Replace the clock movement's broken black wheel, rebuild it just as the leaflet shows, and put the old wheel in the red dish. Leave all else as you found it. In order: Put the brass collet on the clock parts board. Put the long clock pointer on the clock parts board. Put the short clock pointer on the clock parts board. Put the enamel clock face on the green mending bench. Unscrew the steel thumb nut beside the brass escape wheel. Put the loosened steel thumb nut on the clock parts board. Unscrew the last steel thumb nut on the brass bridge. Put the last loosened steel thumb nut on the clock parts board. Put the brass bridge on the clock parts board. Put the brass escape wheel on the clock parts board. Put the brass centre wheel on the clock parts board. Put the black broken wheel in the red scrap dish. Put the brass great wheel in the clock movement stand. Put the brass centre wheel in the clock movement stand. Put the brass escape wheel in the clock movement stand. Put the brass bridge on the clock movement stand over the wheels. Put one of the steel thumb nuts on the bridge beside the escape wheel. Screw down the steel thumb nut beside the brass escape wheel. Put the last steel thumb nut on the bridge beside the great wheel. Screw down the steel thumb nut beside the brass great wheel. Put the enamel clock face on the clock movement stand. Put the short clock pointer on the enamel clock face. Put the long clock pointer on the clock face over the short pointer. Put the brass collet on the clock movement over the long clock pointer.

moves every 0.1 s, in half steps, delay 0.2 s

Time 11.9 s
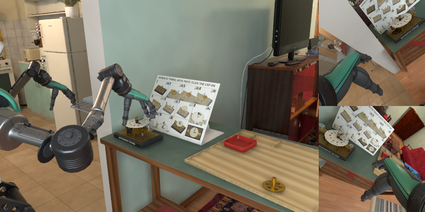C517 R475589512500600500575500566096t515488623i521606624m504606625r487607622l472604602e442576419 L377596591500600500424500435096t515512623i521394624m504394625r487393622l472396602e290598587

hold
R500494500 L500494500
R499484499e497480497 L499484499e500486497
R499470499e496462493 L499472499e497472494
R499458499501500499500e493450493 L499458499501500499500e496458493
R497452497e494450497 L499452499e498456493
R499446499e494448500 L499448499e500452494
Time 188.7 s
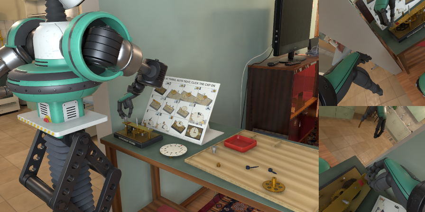C517 R452615600501600503408499539012t511535623i525565626m506559624r490542556l478542551e492547512 L387612595500600500432500427096t515512623i521394624m504394625r487393622l472396602e322557510

hold
Rt506514496i497485495m500500501
R501498498t506516495
R502486497i497484495e512488500
R504468493t507514496i497485495m500501500
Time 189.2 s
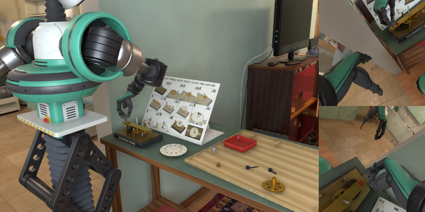C517 R452613599501600502407500537012t512534624i525564626m506558623r490543555l478542551e492546512 L387611595500600500432500427096t515512623i521394624m504394625r487393622l472396602e322557510

R518458485500506500500t507511497i498487495m500502500
R534456473500514500500i497486495
R555460460499522502500m500497498
R571464448499530502500t505514496i497485495m500495498e588480430
R578476443499532502500t504516495e582482420
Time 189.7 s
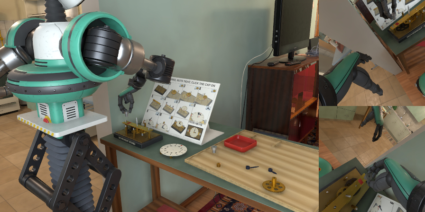C517 R455605596501600502409500542014t514533624i524564626m506559624r490543555l478542551e501543508 L387612595500600500432500427096t515512623i521394624m504394625r487393622l472396602e322557510

R578490439499532502500t504517495i498484495e570486418
R578504439499532502500m500499500e559490416
R580512440500534500500
R580520440498534499500
R581520438499532502500
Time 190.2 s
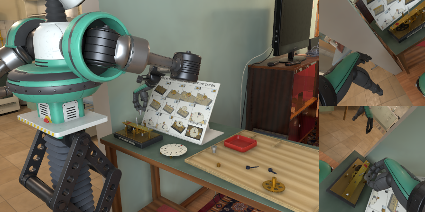C517 R476601580500600502425499566011t515533624i525565626m506556623r490543555l478542551e522539487 L388612595500600500432500427096t515512623i521394624m504394625r487393622l472396602e322557510

R581522438499532502500
R581522438500534500500e519490419
R581522438498534499500t505516495i497483494e514486423
R581520438498534499500e508490424
R580522440499532502500t505514495m500501500e504492429
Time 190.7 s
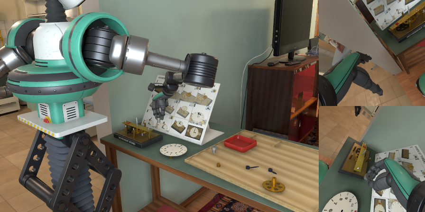C517 R498606564500600502450498587011t515534624i525565626m506556623r490543555l478542551e530538463 L388612595500600500432500427096t515512623i521394624m504394625r487393622l472396602e322557510

R580520440500532500500t505511497i497486496m500503501
R581520438500534500500
R581522438500534500500t504509497i497488496m500501500
R583522439500534500500t503507498i497490497m500501500
R583520439500534500500i498490497r500500501
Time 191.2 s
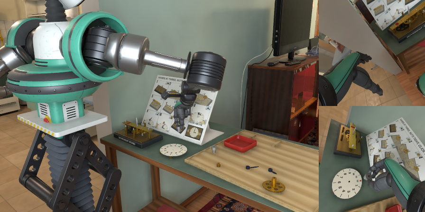C517 R521612547500600502480498598013t516533625i525564626m506558624r490543555l478542551e531535444 L388612595500600500432500427096t515512623i521394624m504394625r487393622l472396602e322557510

R581522438498534499500
R580524440498532499500
R580524440500532500500
R578526439500534500500
R569530447500530500500e496494486
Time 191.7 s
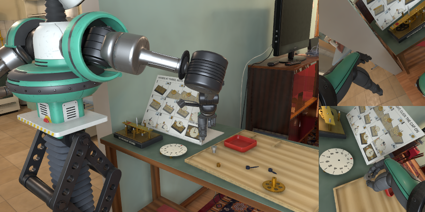C517 R543618530500600502512498599015t516531625i524564626m506559624r490543556l478542551e528533431 L388612595500600500432500427096t515512623i521394624m504394625r487393622l472396602e322557510

R556534458500522500500
R534532476500514500500
R513532489
R503524499
R500518500
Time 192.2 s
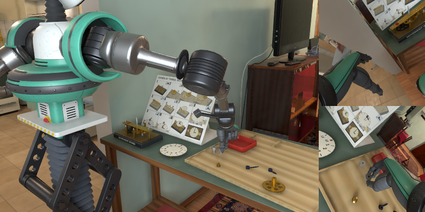C517 R560627518500600502535498594015t516531625i524564626m506559624r490543556l478542551e527533428 L388611595500600500432500427096t515512623i521394624m504394625r487393622l472396602e322557510

R500510500499500497500
Rl501500501
hold
hold
R500500500
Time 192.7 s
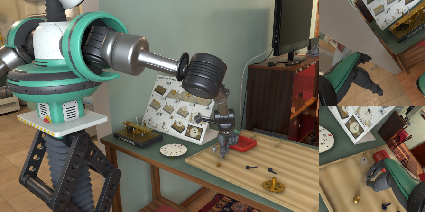C517 R560631518501600502535498594015t516531625i524564626m506559624r490543556l478542551e527535429 L388612595500600500432500427096t515512623i521394624m504394625r487393622l472396602e322557510

hold
R500502500
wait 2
R500504500t502510497i498490497m500499500
Rt502506498i499493498m500499500
Rt501502500i500498500m500501500
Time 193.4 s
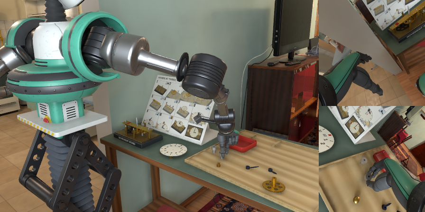C517 R560631518501600502535498594015t516531625i524564626m506559624r490543557l478542552e527535429 L387612595500600500432500427096t515512623i521394624m504394625r487393622l472396602e322557510

Rt500499500i500501500
Rt500499500i500501500m500502500
R501500498t500498500i500502500m500502500
R500498500t500497500i500502500m500503500
R500496500t500495500i499505499m500506500r500499501l500499501
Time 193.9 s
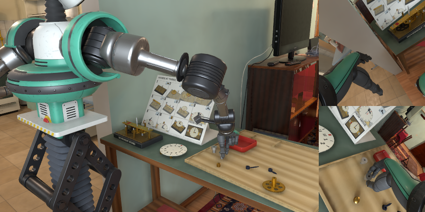C517 R560632518501600502535498594017t516530625i525566626m506560624r490543557l478542552e527536429 L387612595500600500432500427096t515512623i521394624m504394625r487393622l472396602e322557510

R500486500t500492500i499507499m500510501r500499502
R500476500t499494500i499505499m500509501r500497504l501497503
R500474500r500497505l501498504
R500476500l500499505
R500486500r500499503l500500504
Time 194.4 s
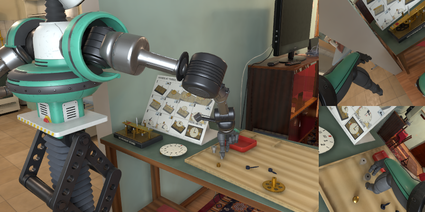C517 R560629518501600502535498594034t516522625i524573625m506570625r490542559l478540553e527534428 L388612595500600500432500427096t515512623i521394624m504394625r487393622l472396602e322557510

Rr500500502
Rr500500502l501500502
hold
R500498500
Rt500497500i500504501m500497498
Rt499487501i497515502m499484488r500501501
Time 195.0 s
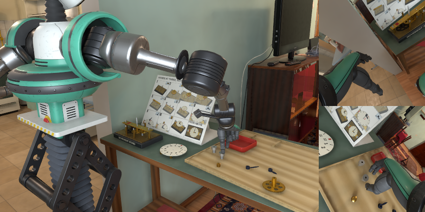C517 R560626518501600502535498594036t515521625i524573625m506572625r490539565l479539559e527533427 L388612595500600500432500427096t515512623i521394624m504394625r487393622l472396602e322557510

R500500500t500475500i495526500m499476471
Rt500472498i493526497m500477457
Rt501479497i494517496m501488468
Rm501499484
Rm501500493
